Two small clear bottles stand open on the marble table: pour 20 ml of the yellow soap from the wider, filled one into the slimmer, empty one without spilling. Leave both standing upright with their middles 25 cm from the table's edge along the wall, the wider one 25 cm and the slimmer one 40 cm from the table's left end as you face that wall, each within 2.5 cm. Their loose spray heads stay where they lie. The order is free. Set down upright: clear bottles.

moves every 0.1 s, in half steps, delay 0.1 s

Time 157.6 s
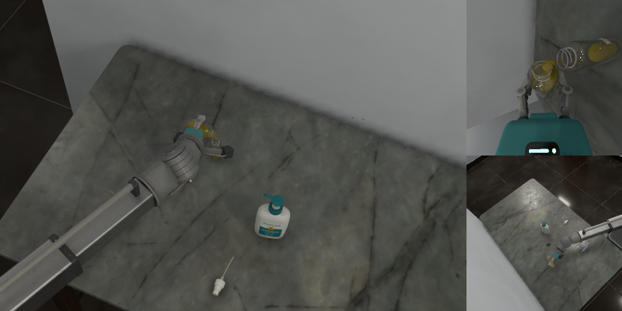C558 R500823469523547585500587451035e471800410

hold
hold
hold
hold
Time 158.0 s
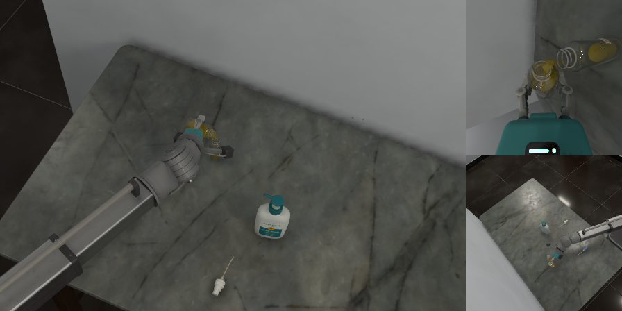C558 R500823469523547585500587451035e471800410

hold
hold
hold
hold
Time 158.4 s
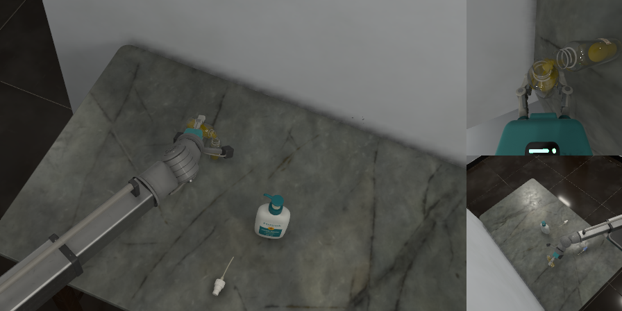C558 R500823469523547585500587451035e471800410

hold
hold
hold
hold
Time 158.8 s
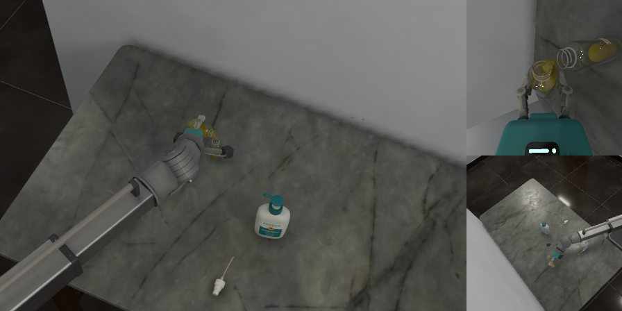C558 R500823469523547585500587451035e471800410

hold
hold
hold
hold
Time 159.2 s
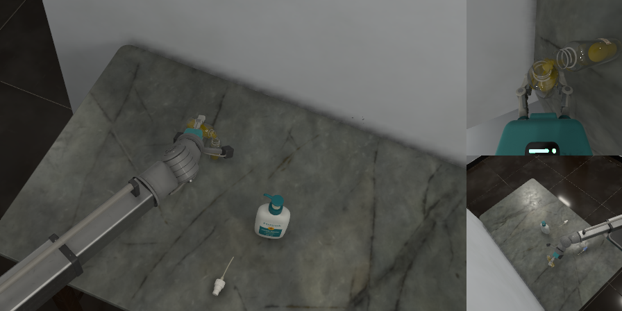C558 R500823469523547585500587451035e471800410

hold
hold
hold
hold
